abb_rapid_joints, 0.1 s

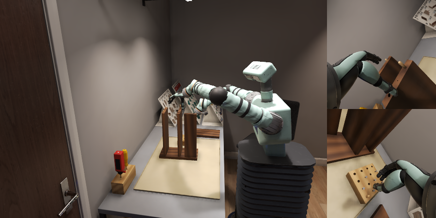R joints 71 80 -70 116 77 -57 61, 520 -243 130, 1 1 -100, 94 33 1, 17, tips 13 25 105, 20 54 105, 5 54 105. L joints 124 44 -91 89 89 -61 81, 597 -30 368, 27 -11 -96, -89 35 -30, 81, tips 13 10 103, 17 -89 104, 4 -90 105. Torso joints 230. Base. Camera 357 1437 821, 21 -93 -31, -98 -21 -4
T_ROB_R: MoveAbsJ [71.4,79.5,-69.7,115.6,77.1,-56.7,60.8], vmax, fine, tool0;
T_ROB_R: g_MoveTo 17.0;
T_ROB_R: Set_thumb [12.9,24.6,104.6];
T_ROB_R: Set_index [19.8,54.3,105.2];
T_ROB_R: Set_middle [5.2,54.2,105.2];
T_ROB_L: MoveAbsJ [124.3,44.1,-91.4,89.5,89.2,-60.6,81.3], vmax, fine, tool0;
T_ROB_L: g_MoveTo 80.6;
T_ROB_L: Set_thumb [12.6,10.4,103.2];
T_ROB_L: Set_index [17.5,-89.1,104.1];
T_ROB_L: Set_middle [3.6,-89.5,105.3];
Set_torso [230.1];
Set_base [0.0,0.0,0.0];

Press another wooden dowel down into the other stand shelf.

T_ROB_R: MoveAbsJ [65.1,80.1,-70.4,115.2,68.8,-53.2,64.2], vmax, fine, tool0;
T_ROB_R: Set_thumb [12.9,24.7,104.6];
T_ROB_R: Set_index [19.8,54.3,105.1];
T_ROB_R: Set_middle [5.2,54.7,105.4];
T_ROB_L: MoveAbsJ [128.7,34.6,-93.6,83.6,90.3,-69.1,94.9], vmax, fine, tool0;
T_ROB_L: g_MoveTo 80.4;
T_ROB_L: Set_thumb [12.6,9.7,103.5];
T_ROB_L: Set_index [17.4,-89.4,104.7];
T_ROB_L: Set_middle [3.6,-89.7,105.3];
Set_base [0.0,0.1,0.0];
